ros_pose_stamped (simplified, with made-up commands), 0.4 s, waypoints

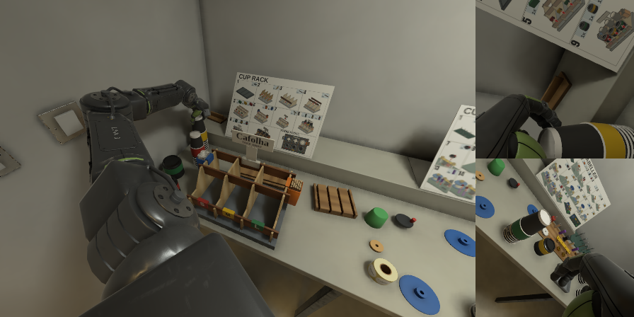R 381 -402 312, 14 -31 -94, 91 42 0, 71, tips 15 4 125, 24 90 126, 6 90 126, -9 40 66, -22 39 60. L 353 804 170, -15 40 -91, -94 -35 0, 49, tips 15 -15 125, 24 -78 125, 7 -79 125, -10 -41 58, -21 -40 53. Base. Head 55 42. Camera 68 70 612, 43 61 -67, 82 -57 0
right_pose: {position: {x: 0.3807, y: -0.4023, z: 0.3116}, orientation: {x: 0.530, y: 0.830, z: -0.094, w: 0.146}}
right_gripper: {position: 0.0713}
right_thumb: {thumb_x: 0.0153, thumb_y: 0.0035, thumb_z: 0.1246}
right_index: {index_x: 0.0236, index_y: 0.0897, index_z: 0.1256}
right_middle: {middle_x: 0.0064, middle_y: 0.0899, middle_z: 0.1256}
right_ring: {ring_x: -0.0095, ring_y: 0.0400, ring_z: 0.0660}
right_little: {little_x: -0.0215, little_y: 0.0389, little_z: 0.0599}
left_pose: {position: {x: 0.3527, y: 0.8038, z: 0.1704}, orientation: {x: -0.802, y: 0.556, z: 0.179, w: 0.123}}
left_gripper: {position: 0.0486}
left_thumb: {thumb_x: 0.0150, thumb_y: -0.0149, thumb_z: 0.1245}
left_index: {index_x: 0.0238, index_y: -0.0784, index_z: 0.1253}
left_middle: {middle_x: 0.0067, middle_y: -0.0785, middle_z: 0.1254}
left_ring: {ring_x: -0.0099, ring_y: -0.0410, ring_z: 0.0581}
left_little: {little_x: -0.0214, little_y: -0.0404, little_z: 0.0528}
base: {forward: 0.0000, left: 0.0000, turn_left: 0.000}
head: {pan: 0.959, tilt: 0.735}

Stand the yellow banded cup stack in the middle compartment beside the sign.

right_pose: {position: {x: 0.3806, y: -0.4021, z: 0.3117}, orientation: {x: 0.530, y: 0.830, z: -0.093, w: 0.146}}
right_gripper: {position: 0.0716}
right_thumb: {thumb_x: 0.0145, thumb_y: 0.0029, thumb_z: 0.1246}
right_middle: {middle_x: 0.0064, middle_y: 0.0900, middle_z: 0.1257}
right_little: {little_x: -0.0206, little_y: 0.0390, little_z: 0.0600}
left_pose: {position: {x: 0.3523, y: 0.8032, z: 0.2020}, orientation: {x: -0.802, y: 0.556, z: 0.178, w: 0.124}}
left_gripper: {position: 0.0336}
left_thumb: {thumb_x: 0.0170, thumb_y: -0.0368, thumb_z: 0.1205}
left_index: {index_x: 0.0226, index_y: -0.0665, index_z: 0.1238}
left_middle: {middle_x: 0.0064, middle_y: -0.0675, middle_z: 0.1230}
left_ring: {ring_x: -0.0099, ring_y: -0.0413, ring_z: 0.0573}
left_little: {little_x: -0.0212, little_y: -0.0410, little_z: 0.0519}
base: {forward: -0.0001, left: 0.0000, turn_left: 0.000}
